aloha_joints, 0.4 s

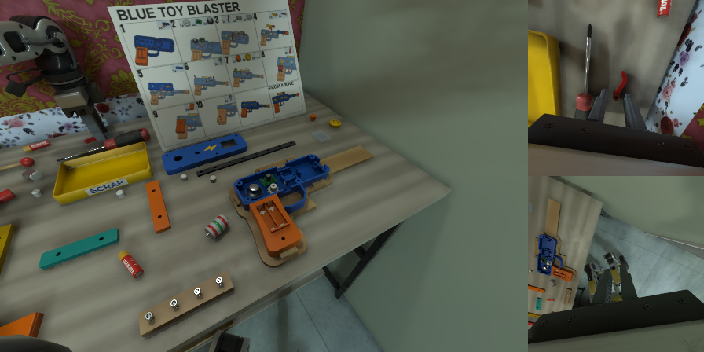R joints -5 136 37 102 -38 101 -130, 322 -269 287, 0 0 -100, -26 -97 0, 15. L joints 111 61 -122 59 -75 84 -58, 487 520 23, 0 0 -100, 80 60 0, 28. Torso joints 254. Base. Head 12 45. Camera 120 17 330, 69 15 -71, 21 -98 0
[1.938, 1.063, -2.121, 1.032, -1.304, 1.471, -1.017, 0.26, -0.091, 2.370, 0.643, 1.786, -0.669, 1.756, -2.261, 0.14, 0.254, 0.000, 0.000, 0.000, 0.211, 0.785]

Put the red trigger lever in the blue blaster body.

[1.938, 1.063, -2.121, 1.031, -1.304, 1.471, -1.017, 0.14, -0.091, 2.371, 0.643, 1.786, -0.669, 1.756, -2.261, 0.14, 0.254, 0.000, 0.000, 0.000, 0.211, 0.785]
